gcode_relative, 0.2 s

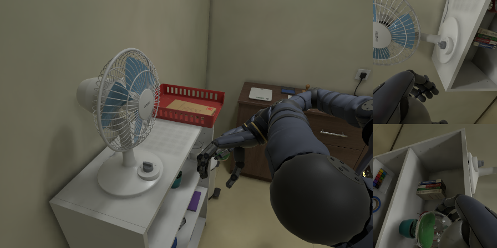R 534 -220 250, 56 -21 -80, 42 90 6, 60, tips 16 10 124, 21 84 125, 4 85 125, -12 78 122, -27 80 110. L 490 118 440, 12 61 -78, -99 9 -9, 48, tips 14 -15 124, 21 -78 125, 4 -79 125, -12 -79 122, -27 -81 109. Camera 426 536 855, 28 -80 -53, -94 -33 0

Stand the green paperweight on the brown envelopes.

T1 G91 G1 X-8.2 Y-31.8 Z34.4 A0.0 B0.0 C0.0 S44.9
